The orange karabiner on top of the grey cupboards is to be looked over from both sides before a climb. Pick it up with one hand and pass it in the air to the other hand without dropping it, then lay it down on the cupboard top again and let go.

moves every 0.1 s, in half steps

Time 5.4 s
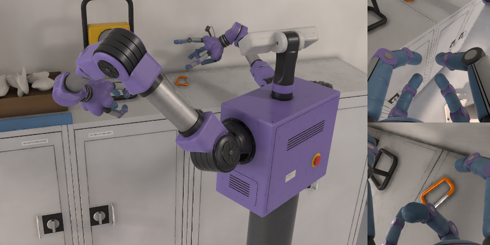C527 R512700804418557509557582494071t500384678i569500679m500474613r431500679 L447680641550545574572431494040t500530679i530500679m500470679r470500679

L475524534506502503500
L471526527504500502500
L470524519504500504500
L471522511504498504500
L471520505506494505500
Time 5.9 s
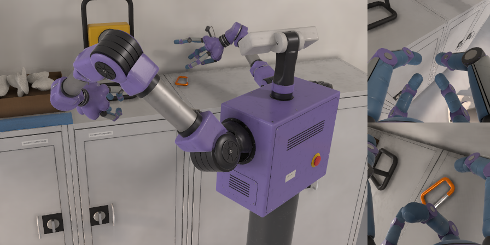C527 R512700804418557509557582494071t500384678i569500679m500474613r431500679 L440685644544546577573431500040t500530679i530500679m500470679r470500679

L470522499506490503500
L466522495504486502500
L465522491504482502500
L463520488502480502500
L461518486500480502500
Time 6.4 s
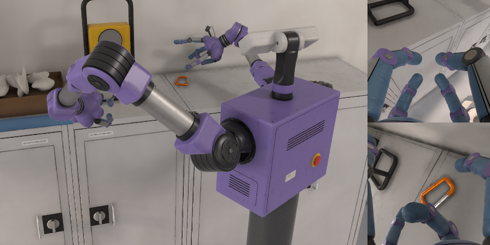C527 R513700804418557509557582494071t500384678i569500679m500474613r431500679 L431691643532545584573432508040t500530679i530500679m500470679r470500679

L461518486500480502500
L461516486502478502500
L461514484502478502500
L461514482502478502500
L463512482504478502500
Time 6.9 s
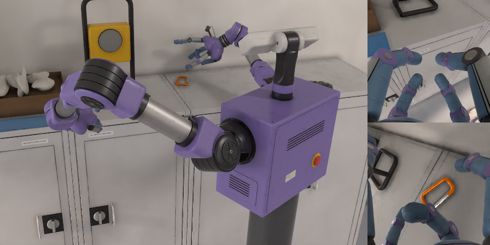C527 R512700804418557509557582494071t500384678i569500679m500474613r431500679 L420695639515544589571433521040t500530679i530500679m500470679r470500679

L465510483504478502500
L468506481504480502500
L471504483506480503500
L475502484508482501500
L479500486508482501500
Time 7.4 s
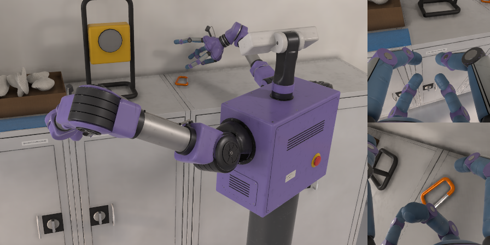C527 R512700804418557509557582494071t500384678i569500679m500474613r431500679 L411697635497539592567432530040t500530679i530500679m500470679r470500679

L481496486510484501500
L487496487510486501500
L491494489510486499500
L495492493512488497500
L500492496512490497500
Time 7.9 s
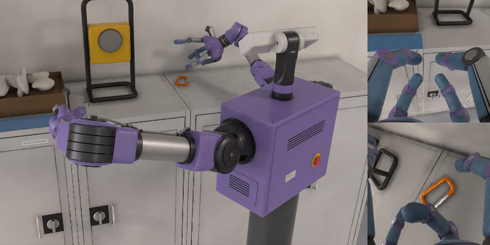C527 R513700804418557509557582494071t500384678i569500679m500474613r431500679 L407695632485530594562429532040t500530679i530500679m500470679r470500679

L504492496512492497500
L506490499514492497500
L508490501514494497500
L508490503514494499500
L508488503514496499500
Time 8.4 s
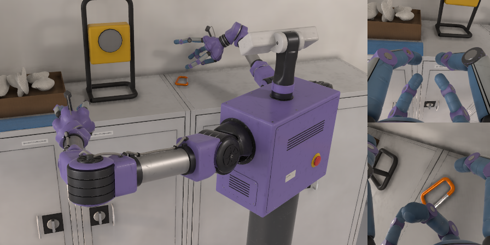C527 R512700804418557509557582494071t500384678i569500679m500474613r431500679 L408692632480519596559424528040t500530679i530500679m500470679r470500679

L506488503514498501500
L506486503514498503500
L506484505512500505500
L506482503511502507500
L506480505513506511500
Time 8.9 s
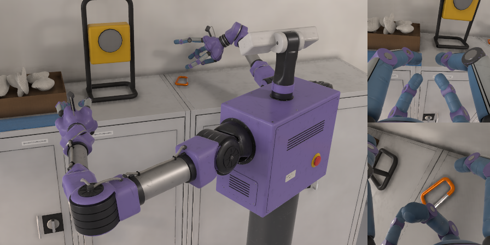C527 R513700804418557509557582494071t500384678i569500679m500474613r431500679 L410687632479507597561423519040t500530679i530500679m500470679r470500679

L510478505513508513500
L513478507511512513500
L517480510509514513500
L523482512507518515500
L529484515507522515500
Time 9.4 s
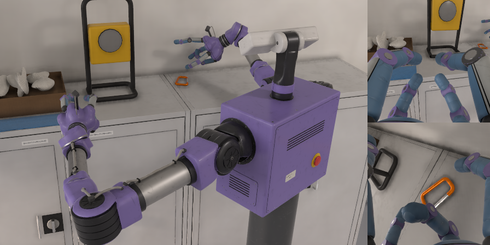C527 R512700804418557509557582494071t500384678i569500679m500474613r431500679 L415681633488497599571430506040t500530679i530500679m500470679r470500679

L533488515507524515500
L539492516505530515500
L551500517500534516500
L559508516497536516500
L561514512495536516500
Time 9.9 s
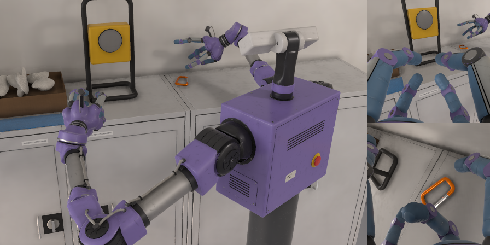C527 R512700804418557509557582494071t500384678i569500679m500474613r431500679 L425678635510492599577438488040t500530679i530500679m500470679r470500679

L554514505495532512500
L546510498495528508500
L545510496495526506500
L543510496495524506500
L539512496496522504500
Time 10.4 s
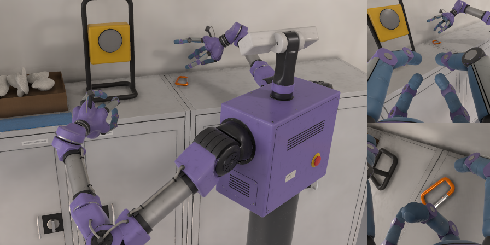C527 R512700804418557509557582494071t500384678i569500679m500474613r431500679 L439682635534497594576443470040t500530679i530500679m500470679r470500679

L533512493494520501500
L529512493494518501500
L527510492496516502500
L523508494496514502500
L516506496496510502500
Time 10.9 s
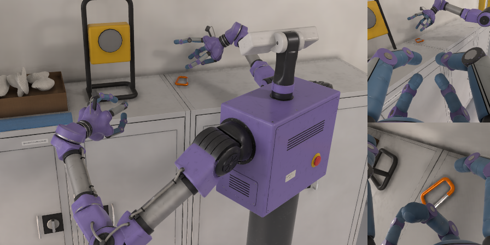C527 R512700804418557509557582494071t500384678i569500679m500474613r431500679 L447685633548502587572442461040t500530679i530500679m500470679r470500679

L513504495498508502500
L508504497498506502500
L504502498
hold
hold
hold
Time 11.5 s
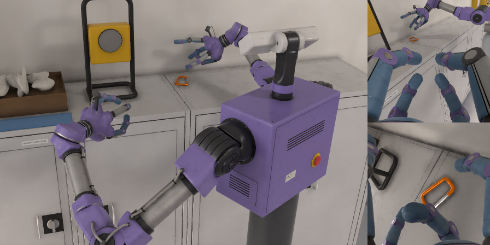C527 R512700804418557509557582494071t500384678i569500679m500474613r431500679 L449686632552504585571442459040t500530679i530500679m500470679r470500679

R491520493498500496500
R479540484499498492500
R472552477499498490500
R474554479499500488500
R478552482499500490500
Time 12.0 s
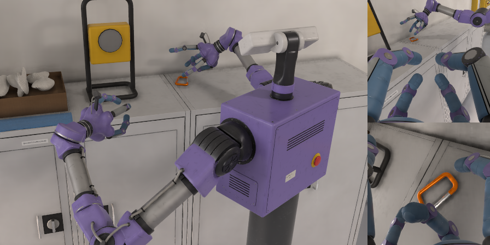C527 R508710801423563508562578493071t500384678i569500679m500474613r431500679 L449686632552504585571442459040t500530679i530500679m500470679r470500679

R483548486499498490500
R491540493
R494532495501500494500
R498526498
R500518500
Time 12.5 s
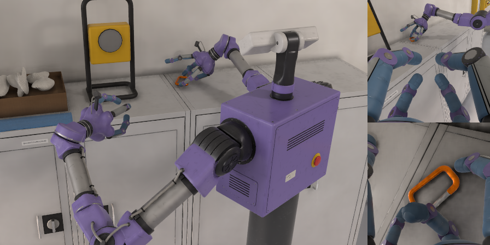C527 R505720799427568508567574494071t500384678i569500679m500474613r431500679 L449686632552504585571442459040t500530679i530500679m500470679r470500679

R500510500498500498500
Rr499502501
Ri501503501r499504501
R500506500500500500500i502504501r499505501
Ri502506501r498507501
R500506500i502506501r498508501
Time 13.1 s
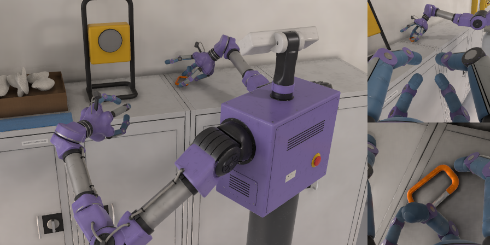C527 R505721798427568507567574493071t500384678i569500679m500474613r431499679 L449686632552504585571442459040t500530679i530500679m500470679r470500679

R500502500i503506501
R500500500
hold
hold
Ri498495498r500495498
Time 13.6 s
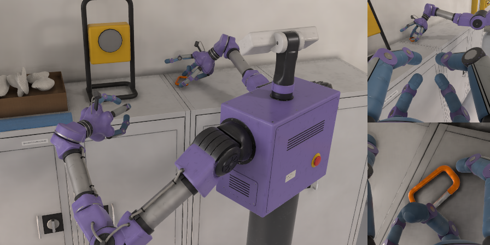C527 R505720798427568507567574493071t500384678i571503680m500474613r430503680 L449686632552504585571442459040t500530679i530500679m500470679r470500679

R502504502i499493498r499492498
Ri499491497r498491497
R500498500i488499500r512499500
Ri494503503r506504503
Ri494505503r506505503
